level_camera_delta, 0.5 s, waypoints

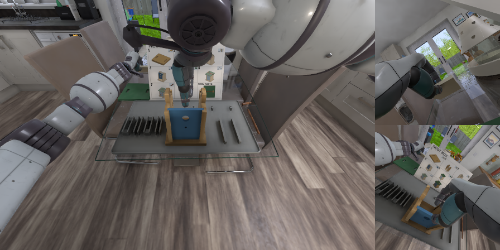R -7 237 353, 1 100 0, -1 0 100, 30, tips 21 33 153, 29 83 154, 6 83 154. L -316 369 903, 2 67 74, -2 74 -67, 5, tips 21 -44 153, 29 -69 154, 6 -69 155. Base. Head 0 46. Camera 470, 0 72 69, 100 0 0

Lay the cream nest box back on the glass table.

R495504497500500501499t500500500i500500500m500500500 L502553489494497499495t500483494i500509497m500507496 B500500500
